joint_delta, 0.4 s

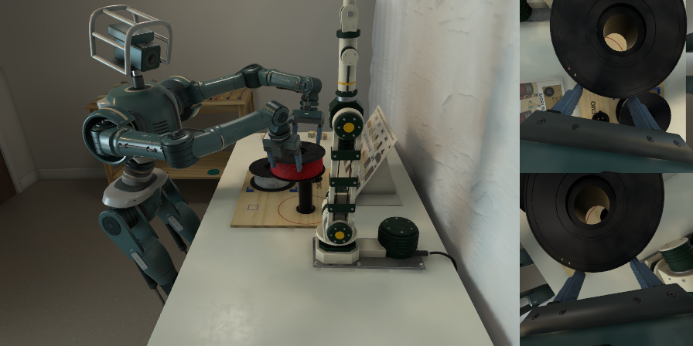R joints 93 20 -84 71 -80 82 -32, 555 -28 236, 3 31 -95, 99 -11 0, 80. L joints 103 32 -103 65 -61 81 -67, 578 171 238, -3 -32 -95, -99 12 -1, 80. Torso joints 385. Base. Camera 875 -1164 786, -31 85 -44, 95 31 -6

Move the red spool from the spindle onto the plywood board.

R488607514701510492532499 L546621485812459405731499
